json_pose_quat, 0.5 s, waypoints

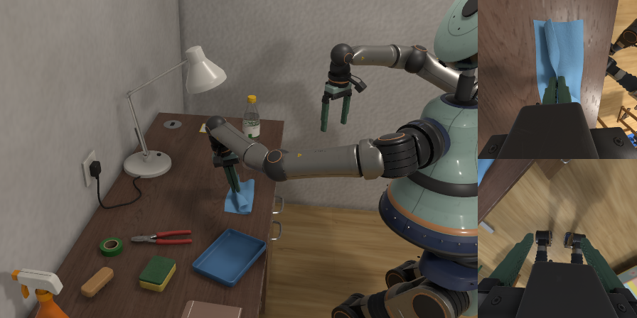R 408 49 229, 0 0 -100, 0 -100 0, 80. L 529 348 36, -18 -19 -96, -64 -72 26, 2. Camera -561 1172 950, 68 -52 -51, -60 -80 1
{"right": {"position": [0.408, 0.049, 0.229], "rotation": [0.000, -1.000, 0.000, 0.000], "gripper": 0.080}, "left": {"position": [0.529, 0.348, 0.036], "rotation": [0.123, 0.926, -0.354, -0.052], "gripper": 0.002}}

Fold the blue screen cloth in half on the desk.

{"left": {"position": [0.533, 0.353, 0.020], "rotation": [0.112, 0.928, -0.351, -0.048], "gripper": 0.020}}
